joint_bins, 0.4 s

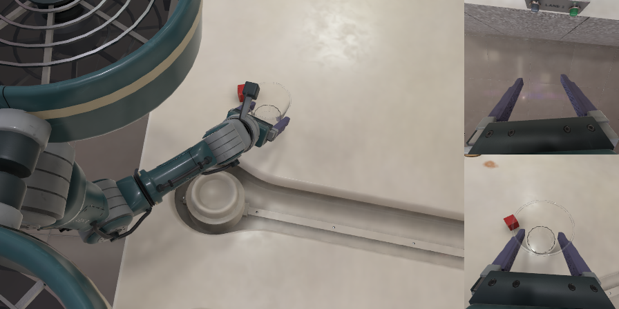R joints 10 -5 54 92 18 -49 142, 374 -453 67, 71 -34 -62, -44 -90 0, 70. L joints 48 20 -82 108 -129 87 3, 241 13 72, 0 -12 -99, -98 -18 2, 80. Torso joints 753. Camera -151 -418 829, 48 4 -87, 6 -100 -1

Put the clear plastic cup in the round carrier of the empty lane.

59 111 124 189 192 106 102 217 128 128 128 128 128 128 128 255 128
